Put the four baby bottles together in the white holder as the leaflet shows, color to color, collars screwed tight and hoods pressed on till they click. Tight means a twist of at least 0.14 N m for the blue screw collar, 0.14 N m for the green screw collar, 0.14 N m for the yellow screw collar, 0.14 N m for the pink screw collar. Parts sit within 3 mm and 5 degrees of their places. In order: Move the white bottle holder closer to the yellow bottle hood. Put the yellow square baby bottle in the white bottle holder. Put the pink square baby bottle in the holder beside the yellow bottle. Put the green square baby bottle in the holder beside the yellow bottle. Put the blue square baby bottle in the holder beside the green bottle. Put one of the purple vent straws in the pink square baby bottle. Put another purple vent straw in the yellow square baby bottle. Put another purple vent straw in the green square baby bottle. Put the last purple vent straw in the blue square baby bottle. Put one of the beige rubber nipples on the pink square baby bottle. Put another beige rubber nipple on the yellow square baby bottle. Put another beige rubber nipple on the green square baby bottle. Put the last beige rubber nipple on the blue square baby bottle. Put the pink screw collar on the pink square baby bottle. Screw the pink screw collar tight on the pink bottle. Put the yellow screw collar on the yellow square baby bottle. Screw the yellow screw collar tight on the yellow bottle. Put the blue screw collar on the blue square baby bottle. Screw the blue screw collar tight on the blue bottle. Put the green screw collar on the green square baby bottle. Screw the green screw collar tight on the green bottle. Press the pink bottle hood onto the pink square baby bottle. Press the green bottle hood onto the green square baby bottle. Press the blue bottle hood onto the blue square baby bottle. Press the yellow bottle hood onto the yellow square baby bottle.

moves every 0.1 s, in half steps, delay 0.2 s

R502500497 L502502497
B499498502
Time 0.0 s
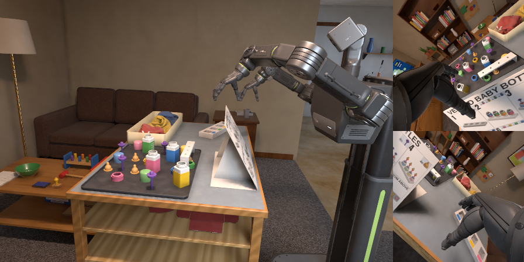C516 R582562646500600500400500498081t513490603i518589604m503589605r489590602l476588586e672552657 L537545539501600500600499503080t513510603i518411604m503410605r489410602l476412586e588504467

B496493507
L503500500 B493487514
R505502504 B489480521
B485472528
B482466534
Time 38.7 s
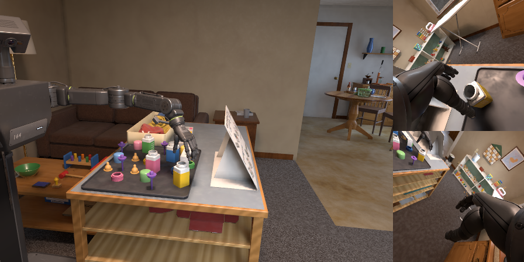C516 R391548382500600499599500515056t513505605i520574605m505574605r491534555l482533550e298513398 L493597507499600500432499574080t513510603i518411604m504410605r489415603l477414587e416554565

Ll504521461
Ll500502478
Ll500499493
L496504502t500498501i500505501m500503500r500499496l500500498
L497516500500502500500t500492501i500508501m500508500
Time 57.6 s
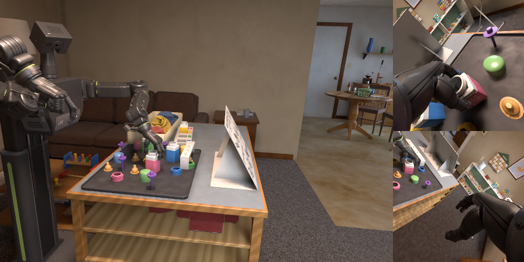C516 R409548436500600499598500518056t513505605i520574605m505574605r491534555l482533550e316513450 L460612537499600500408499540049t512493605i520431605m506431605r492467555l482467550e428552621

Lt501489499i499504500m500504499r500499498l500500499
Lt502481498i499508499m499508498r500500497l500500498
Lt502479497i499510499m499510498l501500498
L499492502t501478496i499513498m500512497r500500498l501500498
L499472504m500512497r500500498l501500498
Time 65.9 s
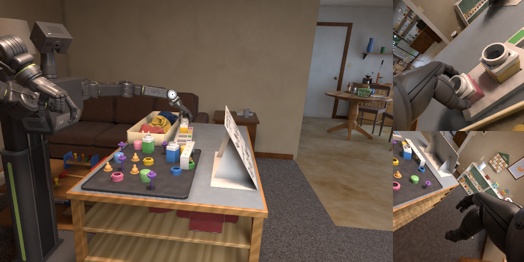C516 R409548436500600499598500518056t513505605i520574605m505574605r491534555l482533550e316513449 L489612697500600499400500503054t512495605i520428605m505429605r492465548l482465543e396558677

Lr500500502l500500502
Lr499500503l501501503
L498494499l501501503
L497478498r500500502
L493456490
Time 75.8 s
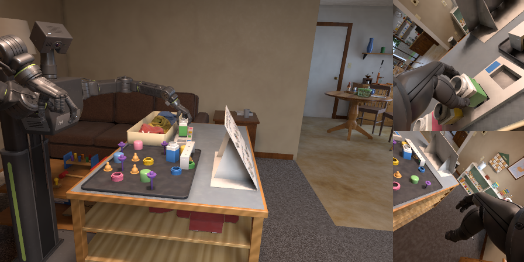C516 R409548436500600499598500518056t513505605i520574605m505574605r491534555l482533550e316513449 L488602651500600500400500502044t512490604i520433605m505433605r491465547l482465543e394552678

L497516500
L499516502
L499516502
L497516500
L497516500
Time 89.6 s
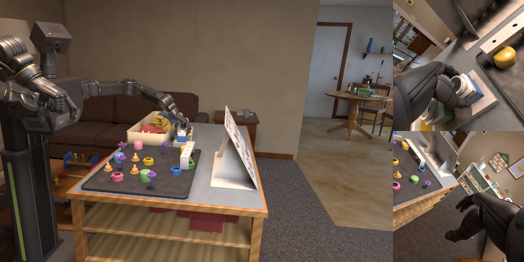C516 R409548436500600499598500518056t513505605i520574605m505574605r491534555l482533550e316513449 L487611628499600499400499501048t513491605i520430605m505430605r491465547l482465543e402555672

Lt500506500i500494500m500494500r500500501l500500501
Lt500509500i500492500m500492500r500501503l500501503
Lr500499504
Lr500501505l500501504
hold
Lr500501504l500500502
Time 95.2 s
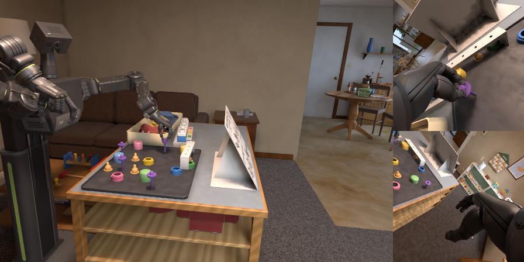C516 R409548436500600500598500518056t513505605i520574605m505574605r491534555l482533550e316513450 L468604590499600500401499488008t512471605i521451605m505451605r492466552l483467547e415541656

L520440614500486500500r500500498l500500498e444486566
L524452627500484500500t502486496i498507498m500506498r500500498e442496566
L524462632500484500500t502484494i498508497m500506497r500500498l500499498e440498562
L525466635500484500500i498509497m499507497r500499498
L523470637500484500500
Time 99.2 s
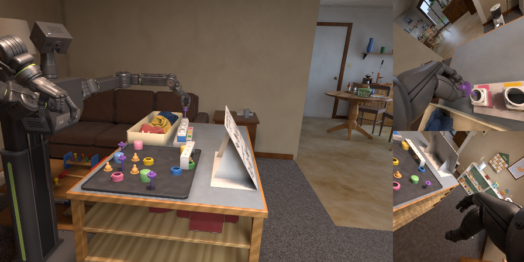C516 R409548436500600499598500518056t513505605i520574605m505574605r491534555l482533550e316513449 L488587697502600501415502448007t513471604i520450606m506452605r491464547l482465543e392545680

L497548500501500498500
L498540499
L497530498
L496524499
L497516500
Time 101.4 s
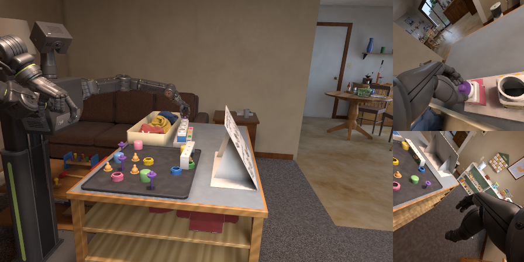C516 R409548436500600499598500518056t513505605i520574605m505574605r491534555l482533550e316513449 L488601696504600502415504448028t513481605i520440606m506440605r491466552l482467547e391550680

Ll501500501
Lr500500501l501500501
Ll500500501
Ll500500501
L496492499
L495474496e494484501
L488460486500504500500
L479456471500512500500
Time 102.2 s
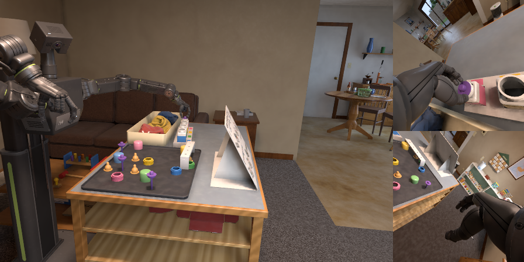C516 R409548436500600499598500518056t513505605i520574605m505574605r491534555l482533550e316513449 L488601696504600502415504448029t513482605i520440606m506440605r491466555l482467550e391549681

L470462457500524500500
L465472448500536500500
L461484439500544500500
L457492434499548502500
L454498429500550503500
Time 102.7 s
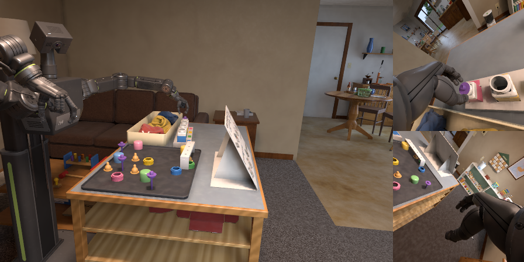C516 R409548436500600499598500518056t513505605i520574605m505574605r491534555l482533550e316513449 L484593690504600502410504457029t513482605i520440606m506440605r491466555l482467550e385548683

L450502424499550502500
L449502423499550502500
L449504423499550502500
L449504423499552502500
L447504421499552502500
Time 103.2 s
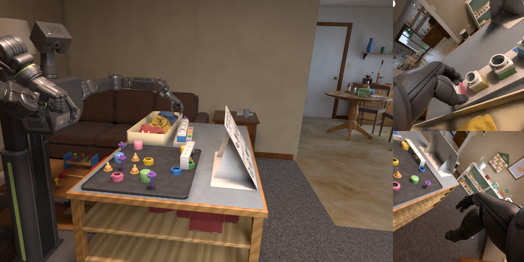C516 R409548436500600499598500518056t513505605i520574605m505574605r491534555l482533550e316513449 L474592674504600501400504494029t513482605i520440606m506440605r491466555l482467550e374551688

L447504421499552502500
L447504421499550502500
L449506423499550502500
L449508423500550503500
L450508421500550503500
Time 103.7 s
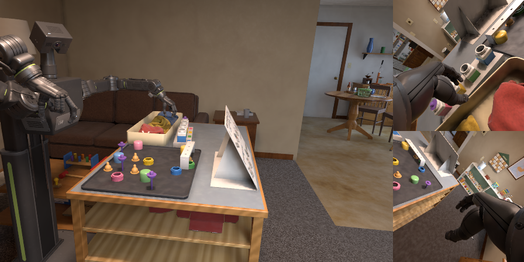C516 R409548436500600499598500518056t513505605i520574605m505574605r491534555l482533550e316513449 L465593659504600501404503527029t513482605i520440606m506440605r491466555l482467550e370553689

L450506421499552502500
L449504423499552502500
L449504423499550502500
L449506423499550502500
L449506423500550503500
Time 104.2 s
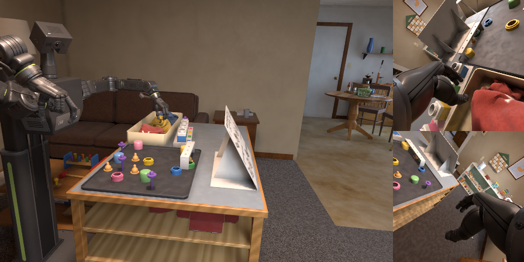C516 R409548436500600499598500518056t513505605i520574605m505574605r491534555l482533550e316513449 L455594643503600500419502559029t513482605i520440606m506440605r491466555l482467550e368553690

L449506423500550503500
L449506423499550502500
L449506423499552502500e527486491
L450506421499552502500e533482487
L450504421499550502500e538482487
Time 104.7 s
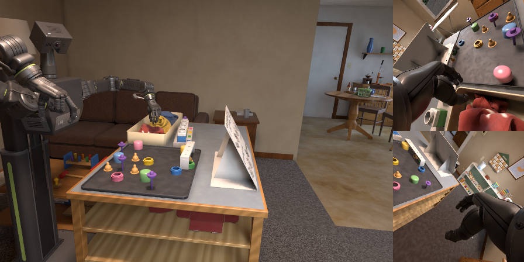C516 R409548436500600499598500518056t513505605i520574605m505574605r491534555l482533550e316513449 L444594627502600500444501583029t513482605i520440606m506440605r491466555l482467550e371553689

L450504421499550502500e543480483
L450504421500550503500
L449504423502550501500
L449504423502550501500
L449504423499550502500
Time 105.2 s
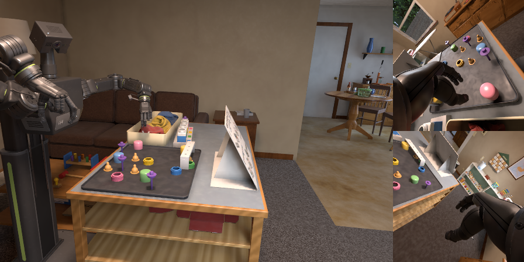C516 R409548436500600499598500518056t513505605i520574605m505574605r491534555l482533550e316512449 L433595609501600500481500598029t513482605i520440606m506440605r491466555l482467550e381548685

L449504423499550502500
L449506423499550502500
L450506424499550502500e568478451
L451508427499548502500
L453512431499546502500
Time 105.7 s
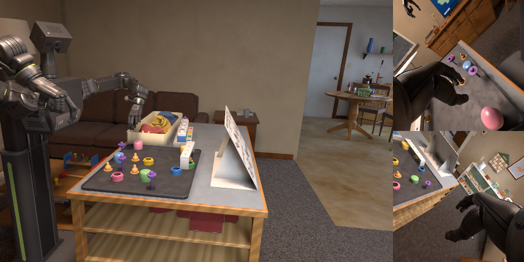C516 R409548436500600499598500518056t513505605i520574605m505574605r491534555l482533550e316512449 L424596594500600501514499599029t513482605i520440606m506440605r491466555l482467550e392546680

L455518437499542502500
L465524450500532500500
L478528470500520500500
L490524487
L494518498
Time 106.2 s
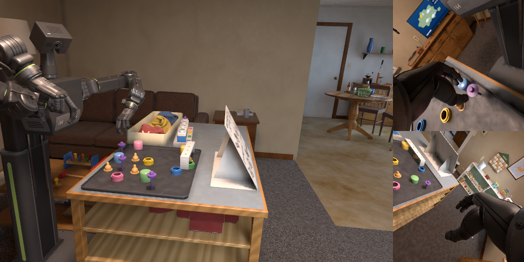C516 R409548436500600499598500518056t513505605i520574605m505574605r491534555l482533550e316513450 L415598580500600501544499590029t513482605i520440606m506440605r491466555l482467550e405543669

hold
L499504502
hold
hold
L499502502
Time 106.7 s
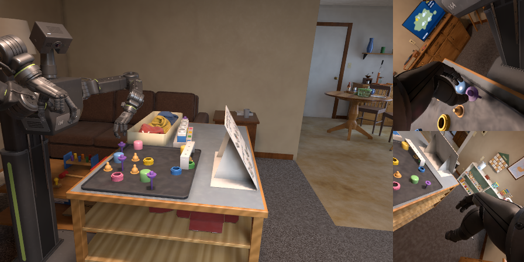C516 R409548436500600499598500518056t513505605i520574605m505574605r491534555l482533550e316513450 L414601578500600501548499588029t513482605i520440606m506440605r491466555l482467550e407544667

hold
hold
hold
L498502503
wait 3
L498514503
L498528503
L498540503e504508498
L498544503e505510496
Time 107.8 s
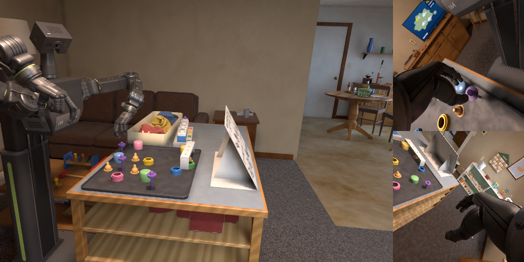C516 R409548436500600499598500518056t513505605i520574605m505574605r491534555l482533550e316513450 L414602578500600501548499588029t513482605i520440606m506440605r491466555l482467550e407545667

L498538503e504508498
L499528502t500495500i500505500m500503500e503508500
L499518502t500493500i500507500m500505500e500504503
L499510502i500508499m500505500
L499506502t500494499i500508499m500505500
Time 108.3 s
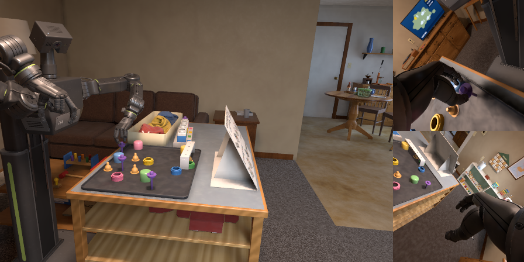C516 R409548436500600499598500518056t513505605i520574605m505574605r491534555l482533550e316513449 L414609579499600501548499588027t513481605i520441606m506441605r491466555l482467550e408547666

Lt500494500i500507500m500505500
Lt500495500i500505500m500505500
Lt500499500i500502500m500505500
Lt500498499i500503499m500501499
Lt501491497i499505498m500503498r500500499
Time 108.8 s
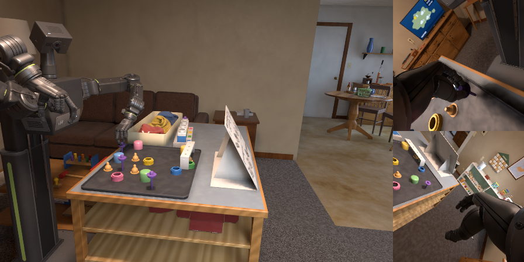C516 R409548436500600499598500518056t513505605i520574605m505574605r491534555l482533550e316513449 L414610579500600501548499588010t513473605i520452606m506449606r491466555l482467550e408548666

Lt501485496i498507498m499504498r500500497l501500498
Lt502485495i498507498m499506498
L499492502m499506497
L500474503i498508497m500507497r500500498l501500498
L504448511m500508497r500500498
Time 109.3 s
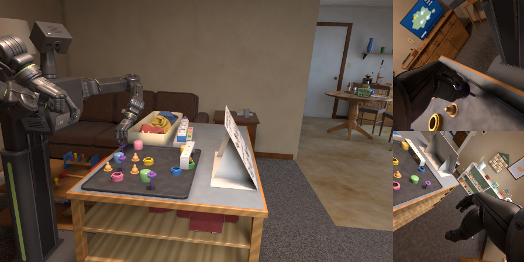C516 R409548436500600499598500518056t513505605i520574605m505574605r491534555l482533550e316513449 L414610579500600501548499588007t513470604i520453606m505449605r491466553l482467548e408548666

L511424521t501486496r500500498l500500498
L520414533498494499500t501485495i499508497r500500498l500500498e466468527
L530418543500486500500r500500498e461470531
L540430553500476500500r500499498l500499498e454478537
L545442560500466500500
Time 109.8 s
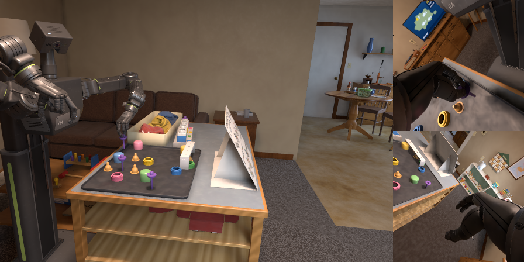C516 R409548436500600499598500518056t513505605i520574605m505574605r491534555l482533550e316513449 L416597582500600500546499589006t513470605i520453606m505449606r492466550l482467545e403543671

L552452567500458500500
L555460573500452500500m500508496r500499498l500499499
L560468579500450500500
L565474586500450500500
L569480591500452500500
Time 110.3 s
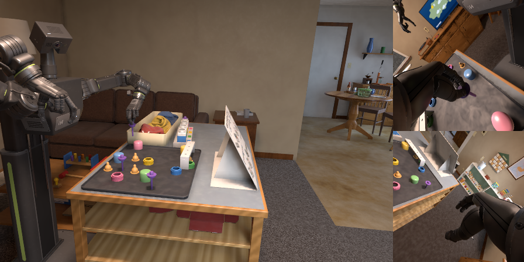C516 R409548436500600499598500518056t513505605i520574605m505574605r491534555l482533550e316513449 L427586595500600500521500598006t513470605i521454605m505449605r492465548l482466543e391543679

L570482592500452500500
L570484592503452500500e465502519
L570482592503450500500
L572482593503450500500
L572482593501450498500
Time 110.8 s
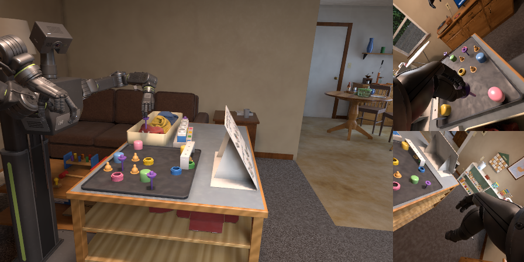C516 R409548436500600499598500518056t513505605i520574605m505574605r491534555l482533550e316513449 L441581613499600500486500599006t513470605i521454605m505449605r492465547l482465543e383545684

L572482593501450498500
L571482595501450498500
L569482594501452498500
L569482594501452498500
L570482592501450498500e510484493
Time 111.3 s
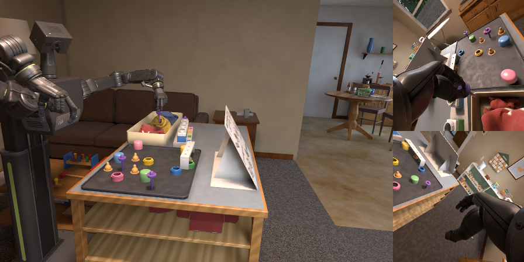C516 R409548436500600499598500518056t513505605i520574605m505574605r491534555l482533550e316513449 L456577633499600499452500588006t513470605i521454605m505449605r492465547l482465543e381545685

L572482593503450500500
L572482591503450500500
L570484589503450500500
L568490585502450497500
L563496582502450497500
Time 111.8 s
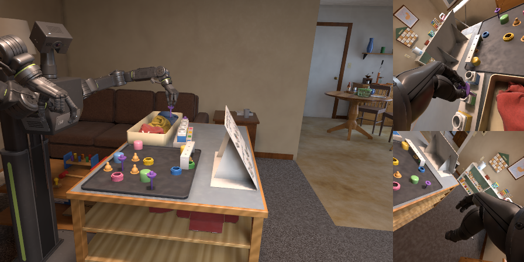C516 R409548436500600499598500518056t513505605i520574605m505574605r491534555l482533550e316513449 L471573652498600499424499566006t513470605i521454605m505449605r492465547l482465543e385543683

L558508575502454497500
L555518570503458500500
L546534558503466500500
L536550545
L522556530
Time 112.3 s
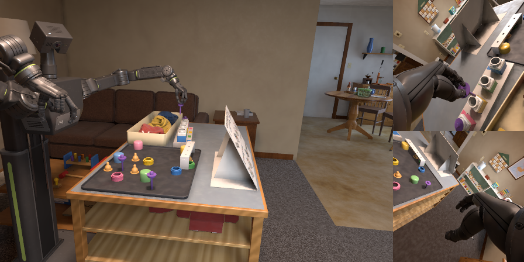C516 R409548436500600499598500518056t513505605i520574605m505574605r491534555l482533550e316513449 L483573667499600499408499540006t513470605i521454605m505449605r492465547l482465543e389541680

L512550517e509510495
L505536506e505504496
L502520501e502496497
L498510499e501498498
hold
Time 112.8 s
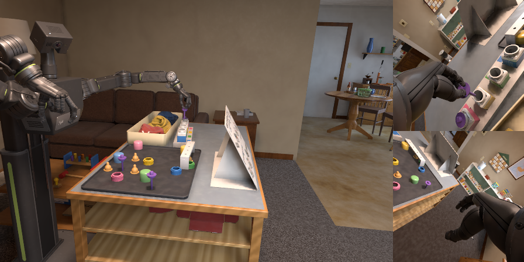C516 R409548436500600499598500518056t513505605i520574605m505574605r491534555l482533550e316513449 L488583674499600500405499531006t513470605i521454605m505449605r492465547l482465543e393543678

hold
L497502500
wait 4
L497500498
hold
hold
hold
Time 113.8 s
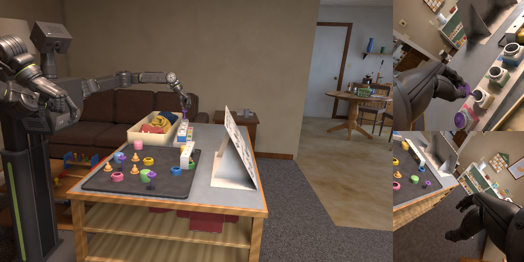C516 R409548436500600499598500518056t513505605i520574605m505574605r491534555l482533550e316513449 L488584674499600500405499531006t513470605i521454605m505449605r492465547l482465543e393543679

L497516498500500497500
L495530496498500496500
L495548496496500495500
L495556496
L497560498497500498500
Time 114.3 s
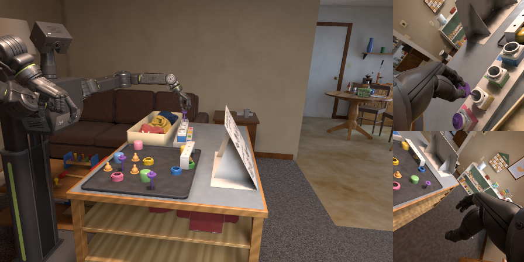C516 R409548436500600499598500518056t513505605i520574605m505574605r491534555l482533550e316513449 L488586673500600500405501531006t513470605i521454605m505449605r492465547l482465543e392544679

L496556499
L497548500
L497540500
L497532500
L497524500
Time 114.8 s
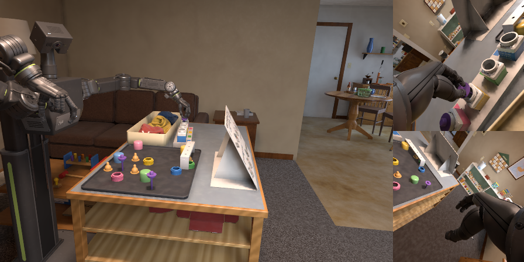C516 R409548436500600499598500518056t513505605i520574605m505574605r491534555l482533550e316513449 L488598673502600498405502531006t513470605i521454605m505449605r492465547l482465543e391549680

hold
L498508499
hold
hold
hold
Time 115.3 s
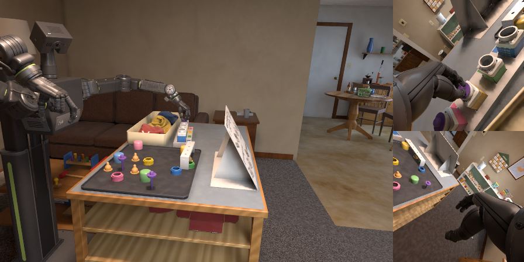C516 R409548436500600499598500518056t513505605i520574605m505574605r491534555l482533550e316513449 L488601673502600498405502531006t513470605i521454605m505449605r492465547l482465543e391550680

Lt500489496i498505498m500507497r500499500
Lt500496499i499502499m500502499r500499500
Lt500501500i500499500m500499500r500501500
Lt500501500i500499500m500499500r500501500
Lt500502500i500498500m500498500
Lt501502500i500497500m500498500
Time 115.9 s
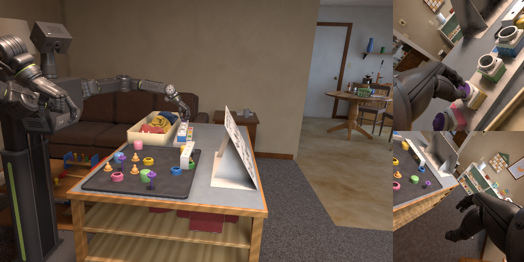C516 R409548436500600499598500518056t513505605i520574605m505574605r491534555l482533550e316513449 L488601673502600498405502531009t512472605i520453605m505448606r492465547l482465543e392550680

Lt501505500i500492500m500495500r500500501l500500501
Lt500508500i500488500m500491500r500502502l501502502
Lm500494500r500501505l500501504
Lm500498500l500501503
Lr500500503
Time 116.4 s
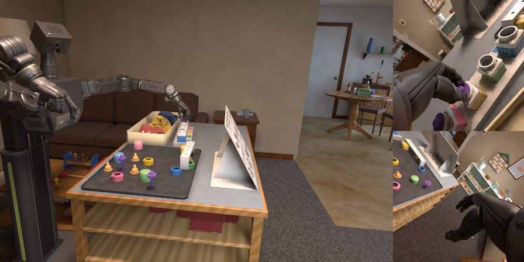C516 R409548436500600499598500518056t513505605i520574605m505574605r491534555l482533550e316513449 L488601673502600498405502531021t513477605i520445605m505442606r492466548l482466544e392550680

Lr500500502l500500501
Lr500500502l500500501
Ll500500501
L497498500r500500502l500500501
L497484498l501500502
L495466491
L484454465e484478508
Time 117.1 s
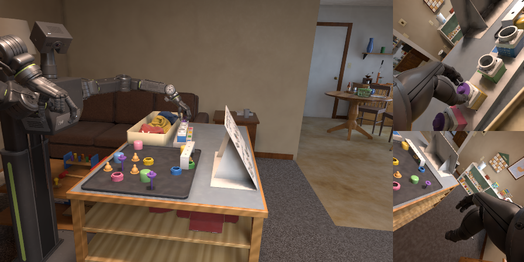C516 R409548436500600499598500518056t513505605i520574605m505574605r491534555l482533550e316513449 L488601673502600498405502531029t512481605i520440605m505440606r492466554l482467548e392550680

L470450437500502500500e476472512
L457462409500504500500e468478516
L446478390500504500500
L443492378500506500500
L442500375
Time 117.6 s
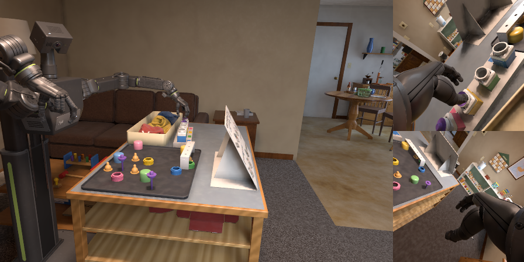C516 R409548436500600499598500518056t513505605i520574605m505574605r491534555l482533550e316513449 L483593662502600498405502532029t512481605i520440605m505440606r492466555l482467550e386546683

L442506372499506502500
L442508372
L441508374499506502500
L441508374e520482487
L439508372500506503500
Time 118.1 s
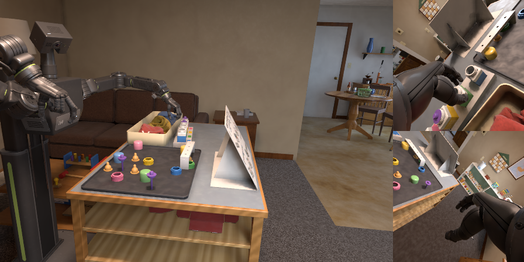C516 R409548436500600499598500518056t513505605i520574605m505574605r491534555l482533550e316513449 L472593636502600499406502535029t512481605i520440605m505440606r492466555l482467550e385546683

L439508372
L441508374499506502500
L441506376499506502500
L441506376499506502500e559472452
L441506376e566468440
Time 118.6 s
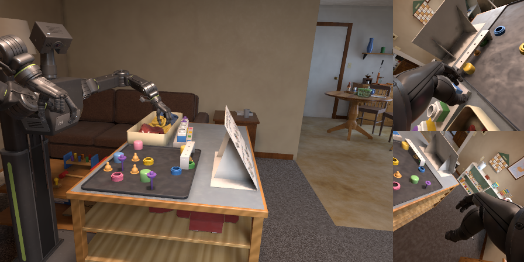C516 R409548436500600499598500518056t513505605i520574605m505574605r491534555l482533550e316513450 L461594612501600499408501538029t512481605i520440605m505440606r492466555l482467550e391542680

L442504375500506500500e570468433
L442506375e573468418
L442506375500506500500
L440508375
L441506376499506502500
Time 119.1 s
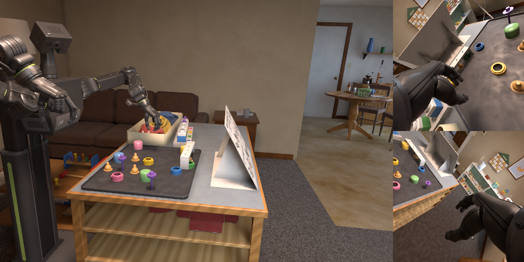C516 R409548436500600499598500518056t513505605i520574605m505574605r491534555l482533550e316513450 L449594586501600500409501541029t512481605i520440605m505440606r492466555l482467550e405537667

L441506376e560480382
L441506376499506502500e552478376
L441506376
L443508380500506500500e534484367
L445510387e520474369
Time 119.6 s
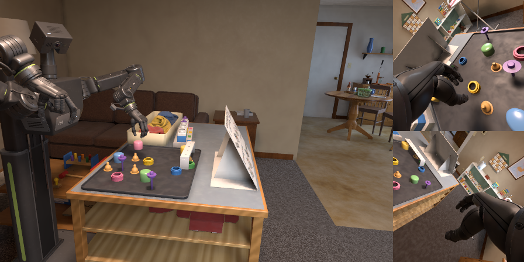C516 R409548436500600499598500518056t513505605i520574605m505574605r491534555l482533550e316513450 L438596560500600500410500544029t512481605i520440605m505440606r492466555l482467550e419532644

L452518405e511478387
L462522425497504500500e504490407
L475526453
L487526477
L495520494
